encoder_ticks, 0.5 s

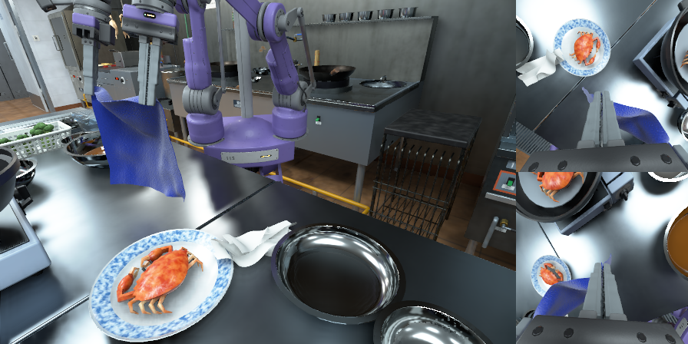R joints 17 -6 74 -5 63 -112, 409 -334 1085, 25 -20 -95, -96 -14 -22, 2. L joints -32 34 59 -3 63 -143, 539 -172 1085, 25 -21 -95, 6 -97 23, 2. Torso joints 238. Camera 1032 0 1181, -89 3 -46, 5 100 -5
2244,1975,2893,1993,2770,774,2,1682,2438,2715,2017,2765,418,2,238

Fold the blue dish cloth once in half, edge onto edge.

2245,1976,2902,2008,2798,767,0,1682,2440,2721,2013,2798,420,0,238
